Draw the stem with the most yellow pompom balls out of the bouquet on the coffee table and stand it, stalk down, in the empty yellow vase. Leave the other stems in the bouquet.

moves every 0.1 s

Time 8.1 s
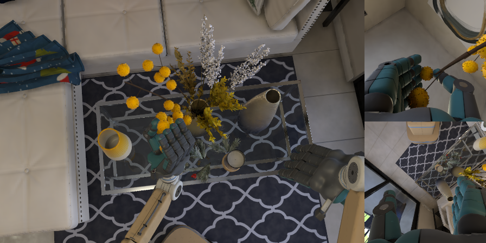C578 R593746261501600499422501562156t500404681i543593684m514593684r486593684l457593684e579703189 L485753298497420560421538548028t500534680i543480683m514480683r486480683l457480683e449774199

L492461494t500481494i500508497m500509497r500509497l500508497
L492455494t500478493i500510497m500510497r500510497l500510497
L491454493499500500500t500475492i500511496m500511496r500511496l500511496
L490453493t500474491m500512496r500512496
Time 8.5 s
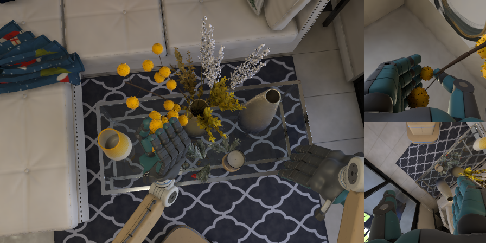C578 R593746261501600499422501562156t500404681i543593684m514593684r486593684l457593684e579702189 L481732294497421561421539547028t500534680i543480684m514480684r486480684l457480684e437772192

L490452495
L490452496500501501500
L489453496499501501500
L488453495499501500500
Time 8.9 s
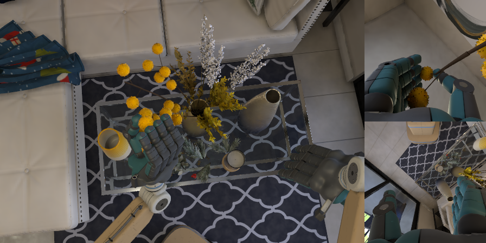C578 R593746261501600499422501562156t500404681i543593684m514593684r486593684l457593684e579702189 L476710291498421562421539547028t500534680i543480684m514480684r486480684l457480684e423766193

L489451494
L490450494
L489449495
L489451496499500500500
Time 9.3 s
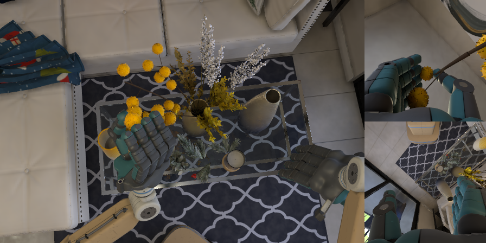C578 R593746261501600499422501562156t500404681i543593684m514593684r486593684l457593684e579702189 L472686287499422562421539548028t500533680i543480684m514480684r486480684l457480684e406752202

L493453499497498501500
L498457502496495502500
L502464507495490505500
L503474512493486507500
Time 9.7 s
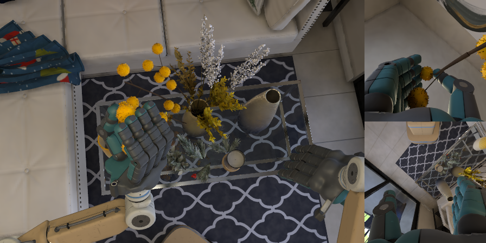C578 R593746261501600499422501562156t500404681i543593684m514593684r486593684l457593684e579702189 L472668288497426567415537537028t500533680i543480684m514480684r486480684l457480684e395727217

L500485515493485507500
L496493516494484508500
L489501516495484508500
L484508515496485507500
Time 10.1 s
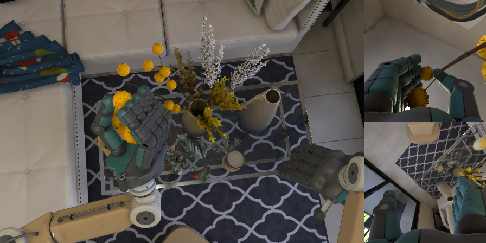C578 R593746261501600499422501562156t500404681i543593684m514593684r486593684l457593684e579703189 L470666293489431572405528512028t500533679i543480684m514480684r486480684l457480684e397723223

L478513512497486506500
L474516509498487504500
L477513506499491502500t500477492
L484508504499495500500t500479494i500510497m500511496r500511496l500510497
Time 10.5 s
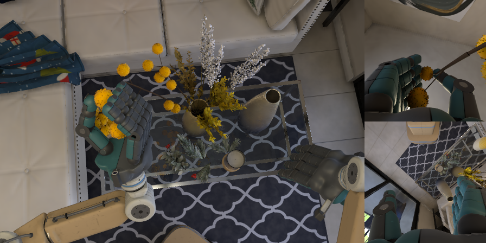C578 R593746261501600499422501562156t500404681i543593684m514593684r486593684l457593684e579703189 L460670295481432571403523496028t500533679i543480684m514480684r486480684l457480684e395722221

L492504503
hold
Lt500483495i500508497m500509496r500509496l500508497
hold
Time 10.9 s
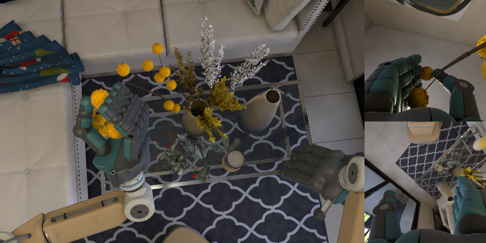C578 R593746261501600499422501562156t500404681i543593684m514593684r486593684l457593684e579703189 L459671295480432571403524495028t500534680i543480683m514480683r486480683l457480683e394720221

hold
hold
L499501503
L498500503
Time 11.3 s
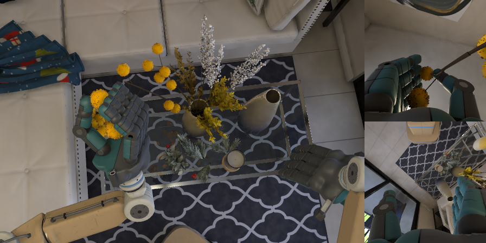C578 R593746261501600499422501562156t500404681i543593684m514593684r486593684l457593684e579703189 L459670295480432571403524495028t500534680i543480683m514480683r486480683l457480683e394720221

hold
hold
hold
L501502504500498501500
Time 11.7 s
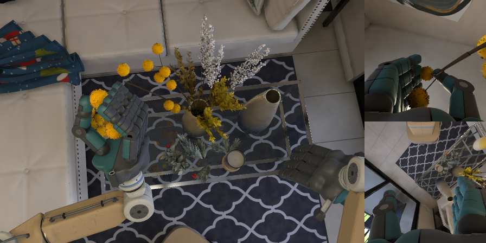C578 R593746261501600499422501562156t500404681i543593684m514593684r486593684l457593684e579703189 L459670295480432571403524495028t500534680i543480683m514480683r486480683l457480683e393718221

L500503504500496501500
L491509497500497502500
L482517490501499504500t500483496m500509497
L483528486502499505500t500481495r500510496
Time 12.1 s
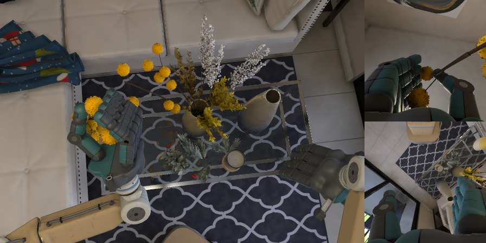C578 R593746261500600499422501562156t500404681i543593684m514593684r486593684l457593684e579703189 L455675291480430569402519491028t500534680i543480683m514480683r486480683l457480683e391718218

L489537488502498505500t500479494i500510497m500511496r500511496l500510497
L496539495502498503500t500476493m500512496r500512496
L498538502501498502500t500475492i500511496r500513495l500511496
L491538501501499500500
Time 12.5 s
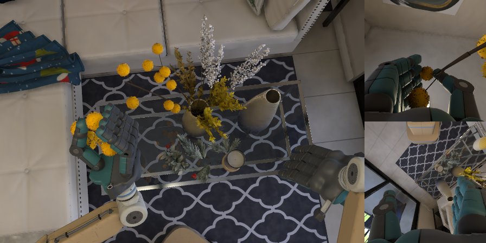C578 R593746261501600499422501562156t500404681i543593684m514593684r486593684l457593684e579702189 L452690288481428566402516489028t500534680i543480683m514480683r486480683l457480683e394737204

L480539495501500498500
L471537491502501496500
L466536489502501495500
L465536490503501495500
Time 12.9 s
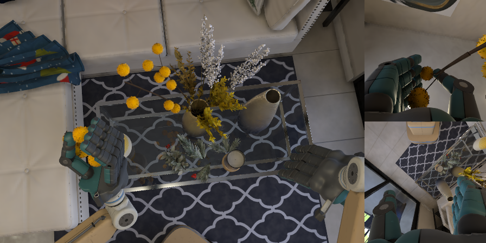C578 R593746261501600499422501562156t500404681i543593684m514593684r486593684l457593684e579703189 L441703283477427564403521490028t500534680i543480683m514480683r486480683l457480683e393742192

L466535490503500495500
L467535489502500495500
L467535487502500495500
L467535485503500495500
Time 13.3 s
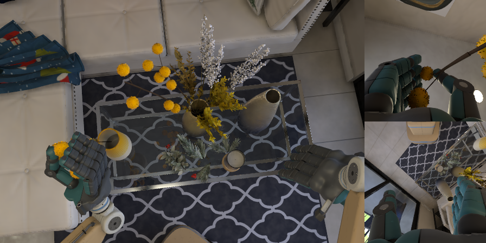C578 R593746261501600499422501562156t500404681i543593684m514593684r486593684l457593684e579702189 L425719275472426561405529492028t500534680i543480683m514480683r486480683l457480683e391743182

L468535484503500494500
L469536484503500494500
L470537485503500495500
L473537487503500495500
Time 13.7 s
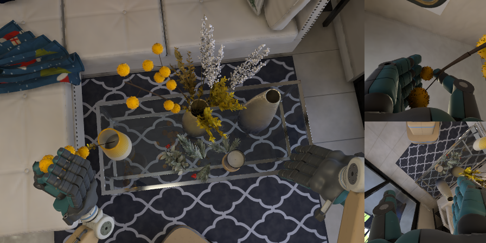C578 R593746261501600500422501562156t500404681i543593684m514593684r486593684l457593684e579702189 L411733267467425557407537495028t500534680i543480683m514480683r486480683l457480683e393746173

L475538488503500495500
L479538491502500495500
L483536495501500496500
L488531499501500497500
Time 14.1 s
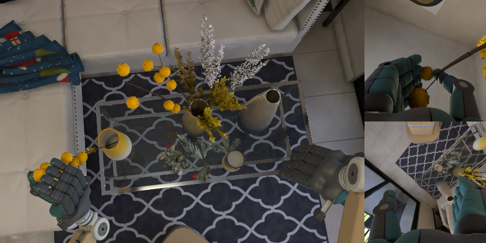C578 R593745261501600500422501562156t500404681i543593684m514593684r486593684l457593684e579702189 L403748263463425555409542497028t500534680i543480683m514480683r486480683l457480683e399752169

L492525502501499497500
L497520504
L500515505
L501510504t500477493i500510497r500512496l500510497
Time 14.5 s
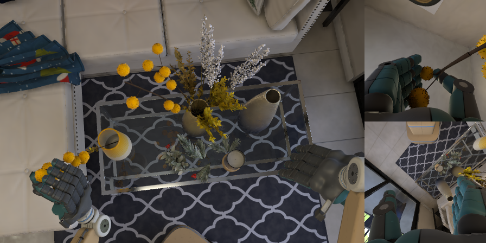C578 R593745261501600500422501562156t500404681i543593684m514593684r486593684l457593684e579702189 L402755263461425554410544497028t500534680i543480683m514480683r486480683l457480683e404756171

Lt500483496i500508498m500509497r500510497l500508498
hold
hold
Lr500509496
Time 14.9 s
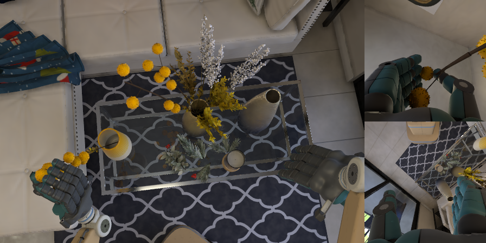C578 R593746261501600500422501562156t500404681i543593684m514593684r486593684l457593684e579702189 L402755263461425554411545496028t500534680i543481683m514480683r486480683l457481683e404757171

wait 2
L500504502
hold
L500504503
hold
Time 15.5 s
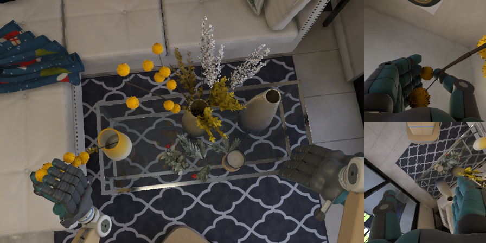C578 R593745261501600500422501562156t500404681i543593684m514593684r486593684l457593684e579702189 L402755263461425554411545496028t500534680i543481683m514480683r486480683l457481683e404757171

hold
L500506503
L501508504t500487496i500505498m500507497r500507497l500505498
Lt500495499i500502499m500502499r500502499l500502499
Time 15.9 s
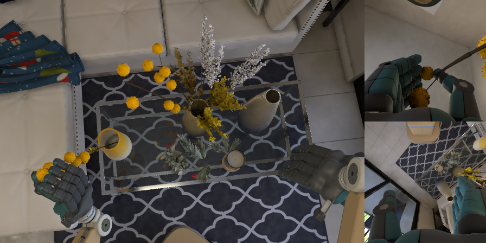C578 R593745261501600500422501562156t500404681i543593684m514593684r486593684l457593684e579702189 L402756264461425554410544496028t500535680i543480683m514480683r486480683l457480683e405758172

Lt500501500i500499500m500499500r500499500l500499500
Lt500501500i500499500m500499500r500499500l500499500
Lt500502500i500498500m500498500r500498500l500498500
Lt500502500i500497500m500497500r500497500l500498500
Lt500506500i500493500m500492500r500492500l500493500
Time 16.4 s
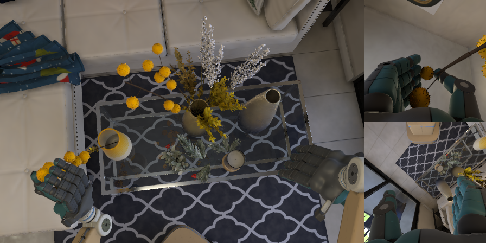C578 R593746261501600500422501562156t500404681i543593684m514593684r486593684l457593684e579702189 L402756264461425554411545496033t500537680i543478684m514478684r486478684l457478684e405758172

Lt500513500i500484500m500482500r500482500l500484500
Lt500514500i500481500m500481500r500481500l500481500
Lt500510500i500486500l500486500
Lt500504500
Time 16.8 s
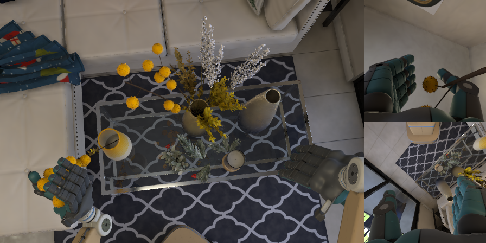C578 R593745261501600500422501562156t500404681i543593684m514593684r486593684l457593684e579702189 L402756264461425554411545496062t500548680i543460684m514460684r486460684l457460684e405758172

Lt500499500
L500504502t500502500i500496500m500496500r500496500l500496500
L501507497t500505500i500492500m500492500r500492500l500492500
L504511491t500501500i500496500m500496500r500496500l500496500
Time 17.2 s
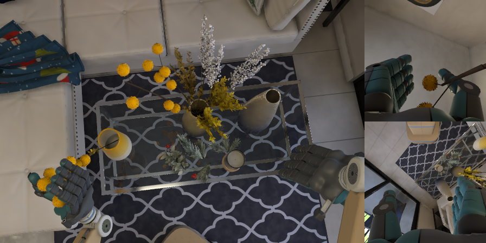C578 R593745261501600500422501562156t500404681i543593684m514593684r486593684l457593684e579702189 L403757262461425554411544496071t500550680i543453684m514453684r486453684l457453684e405758171

L507516481t500506500i500493500m500493500r500493500l500493500
L510521473t500502500i500498500m500498500r500498500l500498500
L512526467t500508500i500492500m500492500r500492500l500492500
L513528466t500503500i500498500m500498500r500498500l500498500
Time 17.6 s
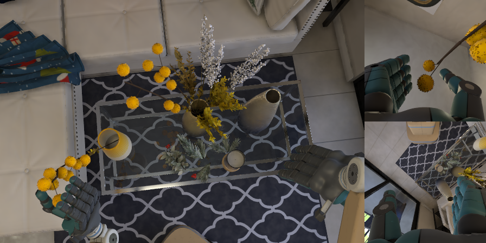C578 R593745261501600500422501562156t500404681i543593684m514593684r486593684l457593684e579702189 L408766249460426554411545496080t500554680i543448684m514448684r486448684l457448684e411761162

L514527468t500507500i500493500m500493500r500493500l500493500
L513525472t500503500i500498500m500498500r500498500l500498500
L509518482t500508500i500493500m500493500r500493500l500493500
L506511491t500512500i500489500m500489500r500489500l500489500
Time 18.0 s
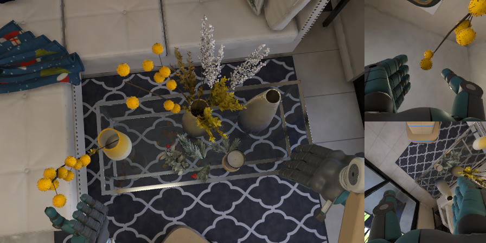C578 R593745261501600501422500562156t500404681i543593684m514593684r486593684l457593684e579702189 L413774238461426554411545496090t500559680i543443684m514443684r486443684l457443684e419765154

L502506498t500517500i500484500m500484500r500484500l500484500
Lt500519500i500482500m500482500r500482500l500482500
L500504502t500517500i500485500m500485500r500485500l500485500
R501505507
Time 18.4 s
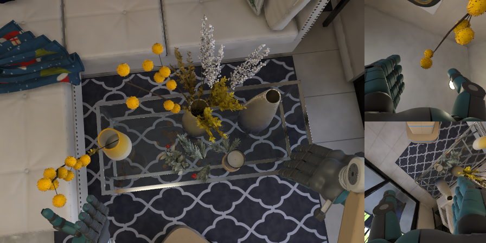C578 R593745261501600500422500562156t500404681i543593684m514593684r486593684l457593684e579702189 L413774237461425554410544496128t500577681i543424684m514424684r486424684l457424684e419765154

hold
hold
hold
hold
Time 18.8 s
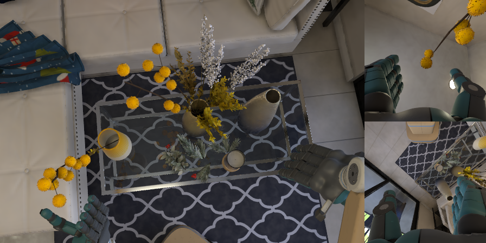C578 R593745261501600500422500562156t500404681i543593684m514593684r486593684l457593684e579702189 L413774237461425554410544496134t500582681i543421684m514421684r486421684l457421684e419765154

hold
hold
hold
hold
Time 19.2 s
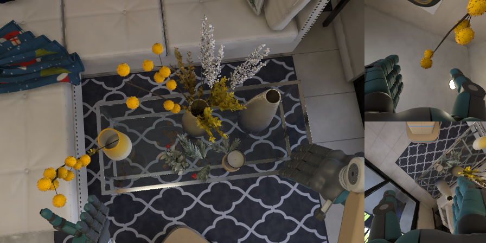C578 R593745261501600500422500562156t500404681i543593684m514593684r486593684l457593684e579702189 L413774237461425554410544496135t500582681i543421684m514421684r486421684l457421684e419765154

hold
hold
hold
hold
hold
hold
R500505507
hold
hold
R501504507
hold
hold
hold
hold
hold
hold
hold
R501504507498500501500
done
